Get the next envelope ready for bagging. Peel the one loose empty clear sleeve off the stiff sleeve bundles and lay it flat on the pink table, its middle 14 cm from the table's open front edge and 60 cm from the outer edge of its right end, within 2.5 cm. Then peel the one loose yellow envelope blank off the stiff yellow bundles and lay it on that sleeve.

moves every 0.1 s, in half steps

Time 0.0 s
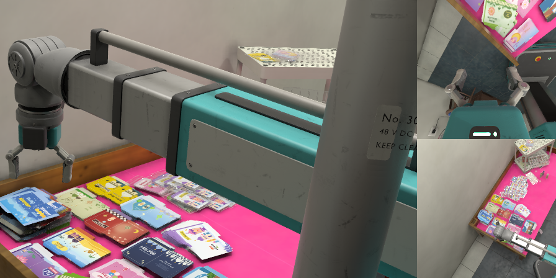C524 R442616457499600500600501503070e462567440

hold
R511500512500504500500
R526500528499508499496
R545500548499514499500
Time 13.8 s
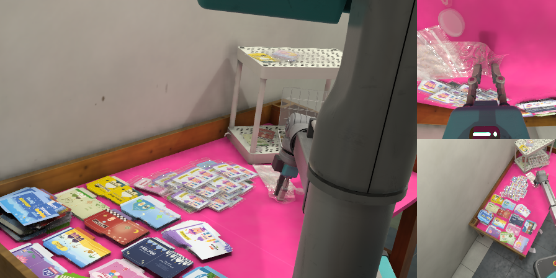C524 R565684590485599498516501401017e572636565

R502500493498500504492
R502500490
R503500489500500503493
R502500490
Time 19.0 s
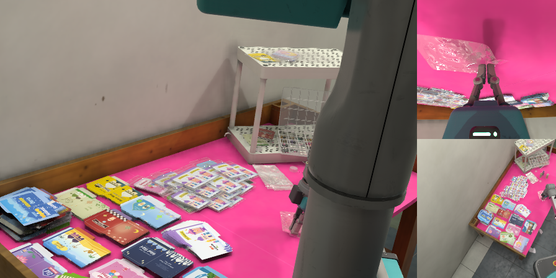C524 R569684548477597496516500401001e579636524

R500500500
hold
hold
hold
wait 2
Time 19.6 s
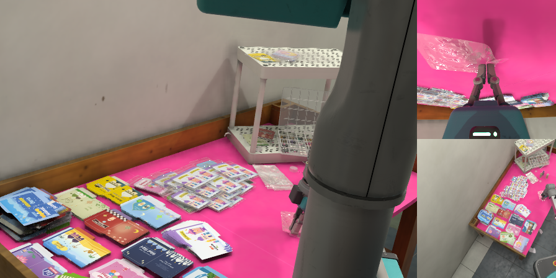C524 R569684548477597496516500401001e579636524

R500500500500500500514
R500500500500500500507
hold
R500500500
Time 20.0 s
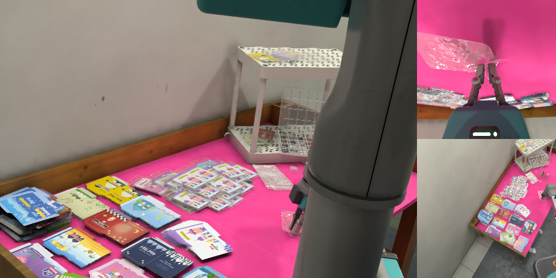C524 R569684548477597496516500401007e579636524

R500500500500500500508
hold
R500500500500500500514
R500502500500500497500
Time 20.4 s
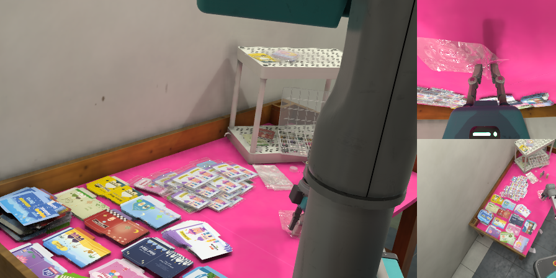C524 R569684548477597496516500401020e579636524

R500502500500500497509
R500502500502500496500
R500502500502500496511
R500502500500500494500
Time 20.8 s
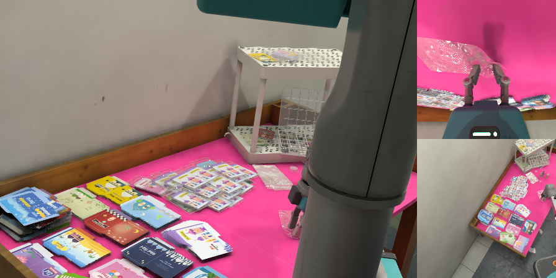C524 R569684548480598497516500401031e578636524

hold
R500500500
hold
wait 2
R500490500e500490500
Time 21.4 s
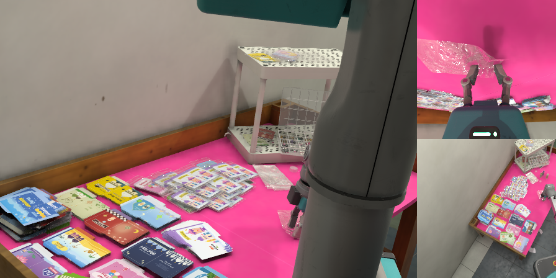C524 R569684548481598497516500401034e577636524

R500474500e500474500
R500458500e501462499
R500452500e501456499
R501456499e501456499
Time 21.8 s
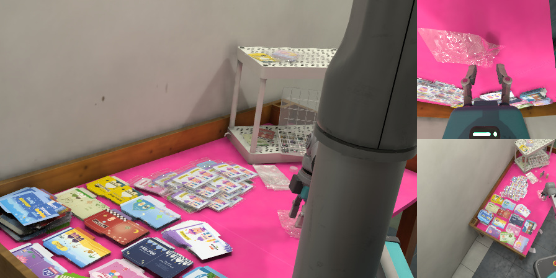C524 R569676548481598497516500401036e577629524

R501468499e500468497
R500486500
hold
hold
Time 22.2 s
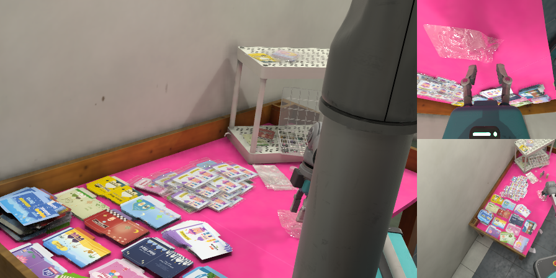C524 R569673548481598497516500401036e577625524

hold
hold
R479498506501496501500
R454498513501492501505
R432498518500488500500
